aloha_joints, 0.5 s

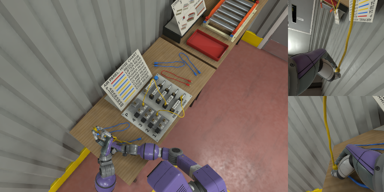R joints 73 -4 -65 61 35 -16 71, 561 272 854, -6 87 -48, 99 13 11, 7, tips 15 31 124, 15 62 126, 6 44 74, -10 40 66. L joints 68 34 -6 126 27 -36 -89, 574 222 1334, 76 29 59, -35 94 0, 3, tips 15 -35 125, 16 -59 126, 7 -46 62, -10 -43 56. Torso joints 410. Base. Camera 184 113 2370, 39 -18 -90, -46 -89 -2
[1.183, 0.592, -0.105, 2.201, 0.474, -0.633, -1.559, 0.03, 0.015, -0.035, 0.125, 0.016, -0.059, 0.126, 0.007, -0.046, 0.062, -0.010, -0.043, 0.056, 1.267, -0.067, -1.141, 1.067, 0.602, -0.278, 1.233, 0.07, 0.015, 0.031, 0.124, 0.015, 0.062, 0.126, 0.006, 0.044, 0.074, -0.010, 0.040, 0.066, 0.410, 0.000, 0.000, 0.000]

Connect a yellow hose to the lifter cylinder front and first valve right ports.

[1.183, 0.592, -0.105, 2.202, 0.474, -0.633, -1.559, 0.00, 0.017, -0.052, 0.119, 0.019, -0.041, 0.119, 0.007, -0.046, 0.062, -0.010, -0.043, 0.056, 1.266, -0.067, -1.141, 1.067, 0.602, -0.279, 1.233, 0.00, 0.017, 0.046, 0.119, 0.018, 0.044, 0.120, 0.006, 0.044, 0.072, -0.010, 0.040, 0.064, 0.410, 0.000, 0.000, 0.000]
